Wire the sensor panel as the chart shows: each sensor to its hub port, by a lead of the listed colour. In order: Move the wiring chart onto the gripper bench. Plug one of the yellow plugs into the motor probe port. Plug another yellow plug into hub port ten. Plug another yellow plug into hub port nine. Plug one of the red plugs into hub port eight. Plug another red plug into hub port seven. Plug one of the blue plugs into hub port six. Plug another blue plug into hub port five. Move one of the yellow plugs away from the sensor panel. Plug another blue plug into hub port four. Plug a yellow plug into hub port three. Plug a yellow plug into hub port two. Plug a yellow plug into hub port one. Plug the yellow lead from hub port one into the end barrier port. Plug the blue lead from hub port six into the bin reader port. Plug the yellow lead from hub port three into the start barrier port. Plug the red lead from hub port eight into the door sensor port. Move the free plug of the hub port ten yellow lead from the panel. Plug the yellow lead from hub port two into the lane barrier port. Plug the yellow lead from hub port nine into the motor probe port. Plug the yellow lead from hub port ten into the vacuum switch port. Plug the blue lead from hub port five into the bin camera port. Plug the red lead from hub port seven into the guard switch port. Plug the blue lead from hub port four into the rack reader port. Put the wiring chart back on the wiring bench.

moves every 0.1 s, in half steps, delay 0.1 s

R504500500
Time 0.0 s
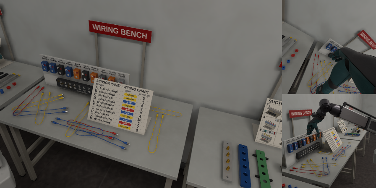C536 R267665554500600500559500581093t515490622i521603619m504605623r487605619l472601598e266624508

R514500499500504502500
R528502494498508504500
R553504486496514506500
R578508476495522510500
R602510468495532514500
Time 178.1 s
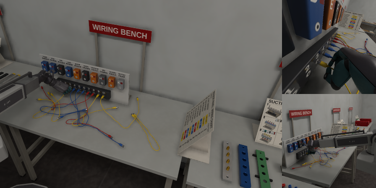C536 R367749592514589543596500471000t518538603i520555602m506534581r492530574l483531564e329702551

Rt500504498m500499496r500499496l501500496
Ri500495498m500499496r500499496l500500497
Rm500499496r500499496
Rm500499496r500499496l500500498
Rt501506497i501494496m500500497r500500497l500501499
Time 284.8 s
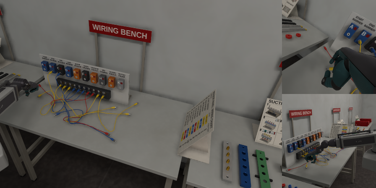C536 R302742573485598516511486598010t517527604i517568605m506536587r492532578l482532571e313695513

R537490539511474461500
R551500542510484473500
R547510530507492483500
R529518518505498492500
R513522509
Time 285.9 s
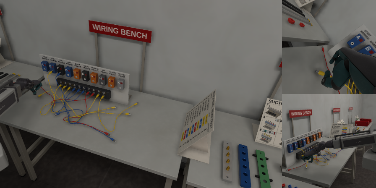C536 R311745582509597524488478597010t517527604i517568605m506536587r492532578l482532571e314698519

R509548509500494500500
R509554509
R507548510500496500500
R505538508
R504530506
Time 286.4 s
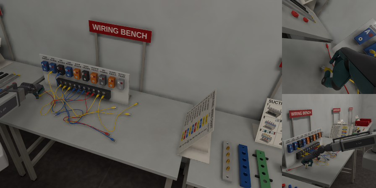C536 R313756585509597524483478596010t517527604i517568605m506536587r492532578l482532571e316707522

R504522504
R504512502
hold
hold
Rt501503500i501496499
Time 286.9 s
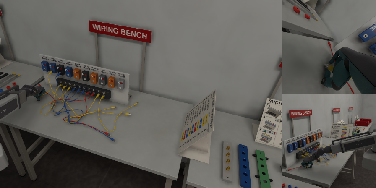C536 R313761585509597524483478596009t517528604i517568605m506536587r492532578l482532571e317711523

Rt501505500i501495499
Ri501495499
Rt500504500i500495499
Ri500496499
Rt500503500i500496500
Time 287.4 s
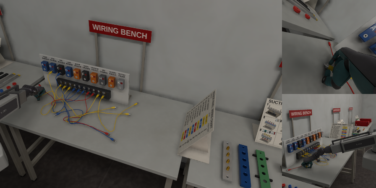C536 R313761585509597524483478596004t517531604i518563604m506536587r492532578l482532571e317711523

Rt500503500i500496500
Rt501504500i501496500
Rt500501500i500499500
Rt501502498i501497498m500499499r500499498l501500499
Rt501504497i501495497m500498496r500499496l501499496
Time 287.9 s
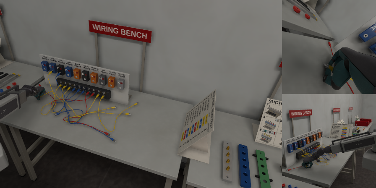C536 R313761585509597524483478596000t517533605i519559605m506536587r492532578l482532571e317711523

Rl502499496
Rt500504498i501494497m500498496r500499496l502499496
Rm500498496r500499496l502500496
Rm500498496r500499496l501499496
Rm500499496r500499496l501499496
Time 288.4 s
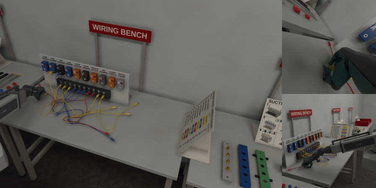C536 R313761585508597524483478596000t518535604i519559604m507534582r492530574l483531565e317711523

Rm500499496r500499496l501499496
R502498500m500499496r500499496
R502494500m500499496r500499496l500500498
R502488500m500499496r500499496l500500498
R502482500
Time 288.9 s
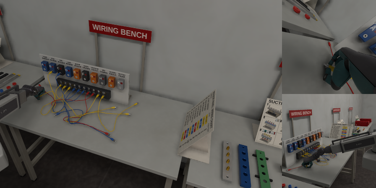C536 R313761585508597524483478596000t518535604i519559604m507532576r492529569l484530559e317711523

R502474498m500500497r500500496l500501499
R502464496
R502458496
R500460496m500501498r499501498
R500466496
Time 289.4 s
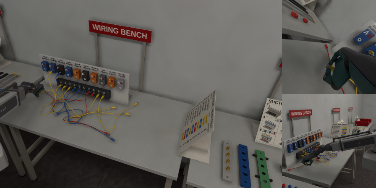C536 R313753585508597524483478596000t518535604i519559604m507532572r492528565l483531557e317704522

R502476498
R502488500
hold
hold
hold
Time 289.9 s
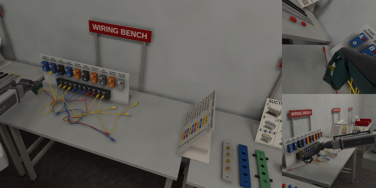C536 R313748584508597524483478596000t518535604i519559604m507533570r492529565l483531557e316700521

R498504498497504508500
R492510499491506517500
R482520497488510527500
R474528496483516537500
R471534494479518544500
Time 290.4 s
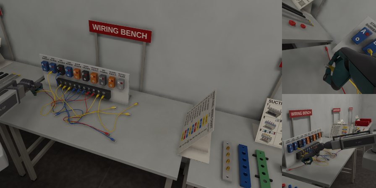C536 R309751583495598517492483598000t518535604i519559604m507533570r492529565l483531557e317701523

R473534494479518544500
R476530496483516537500
R480524498486512529500
R486520499491506519500t500501499i501495497m500500501
R494520500497502508500t500499500i501496498m500500504r500501500l501500503
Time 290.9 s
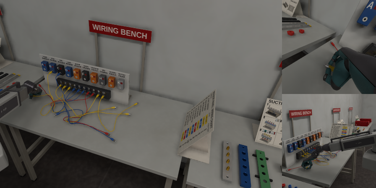C536 R301759582465593504509499600000t518535604i519559604m507533570r492529565l483531557e318707527

R498518500m500501505r500501502l501500505
R498516502t500500499i500497498m500500504r500500502l500500502
R500510502t500501499i500499499m500500499r500500499l500500499
Ri500501500m500500496
R502504500t500500501m500499497l500500498
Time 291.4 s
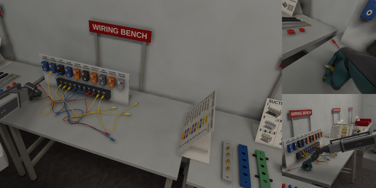C536 R300762582463593504510500600000t518534604i519559604m507533574r492529567l483531558e318711528

Rt500499500i500501500m500500498
Ri500501501
Rt500495502i499503501
Rt499493501i498507501m500501505r500500503l500500504
R502502500t499492501i498508501m500502510r499500507
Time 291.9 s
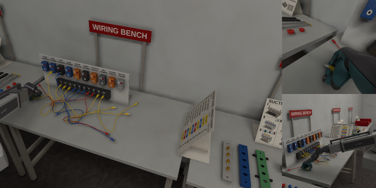C536 R299763582463593504510500600000t518533603i519561604m507533571r492529566l482531557e318711528

Rt499493501i498508501m500502511r499501506l500501509
Rt500495501m500502508r499502505l501500507
Rt500499501i499503501m499502508r500502507l500502509
Rt500501500i500499501m499502505r500501505l500501506
Rt500504499i501496499m500500501r500499500l500501502
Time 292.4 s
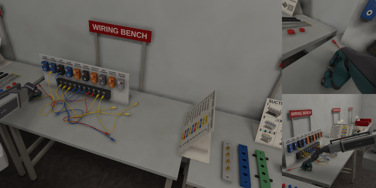C536 R299762582463593504510500600010t518526604i518567604m506535584r491531576l482532568e318711528

Rt500505499i501495499m500498496r500499496l501499496
R502504500500500502500t500505499r500499496l502499496
Rt500504499i500497499m500498496r500499496l502500496
Rt500502500i500499500m500499496r500499496l501500496
Rm500499496r500499496
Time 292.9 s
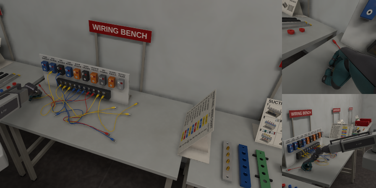C536 R299763582462593504510500600000t518532602i519562603m506533580r491530573l483531564e318711528

Rr500499496
Rt499498501i499503501m500501500r500500498l500500501
Rm500501502r500501500l500500503
Rm500501503r500501502l500500504
Rt500498501m500501504r500501502l500501504
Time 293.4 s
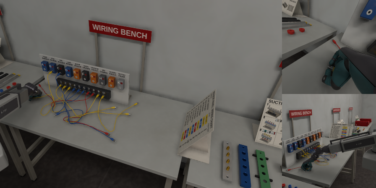C536 R299763582462593504510500600001t518532603i518563603m506533578r492530571l483531563e318711528

Ri500502501m500501504r500500502l500501504
Rr500500502
Rm500501503l500500503
Rr500500501
Rl500501502
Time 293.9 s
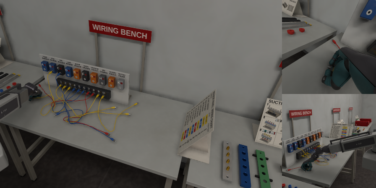C536 R299763582462593504510500600003t518531603i519564604m507534582r492530575l482531567e318711528

R504502500m500501502r500500501
R512500499t499498501i499502501m500501503l500501502
R522500498t499497501i499503501r500501502
R532500496i499503501m500501503l500500502
R534502493t500498500m499501503
